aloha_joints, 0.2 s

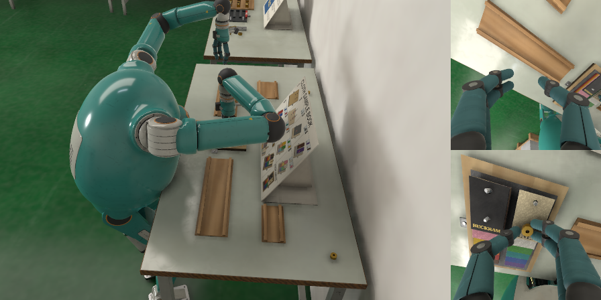R joints 102 32 -68 114 89 -95 -162, 352 28 910, 0 0 -100, -9 -100 0, 16, tips 0 -17 145, 12 16 147, -12 16 147. L joints 80 89 -35 102 -79 109 -46, 450 380 1042, 0 0 -100, 13 -99 0, 40, tips 0 29 145, 12 -28 146, -12 -28 146. Torso joints 430. Base. Camera -58 -1113 1813, 26 72 -64, 94 -33 1
[1.394, 1.558, -0.612, 1.784, -1.370, 1.900, -0.801, 0.32, 0.000, 0.029, 0.145, 0.012, -0.028, 0.146, -0.012, -0.028, 0.146, 1.788, 0.565, -1.190, 1.991, 1.546, -1.662, -2.821, 0.12, 0.000, -0.017, 0.145, 0.012, 0.016, 0.147, -0.012, 0.016, 0.147, 0.430, 0.000, 0.000, 0.000]

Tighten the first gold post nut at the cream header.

[1.394, 1.558, -0.612, 1.784, -1.370, 1.900, -0.801, 0.31, 0.000, 0.029, 0.146, 0.012, -0.027, 0.146, -0.012, -0.028, 0.146, 1.788, 0.565, -1.189, 1.991, 1.546, -1.662, -2.821, 0.02, 0.000, -0.010, 0.143, 0.012, 0.009, 0.145, -0.012, 0.009, 0.144, 0.430, 0.000, 0.000, 0.000]
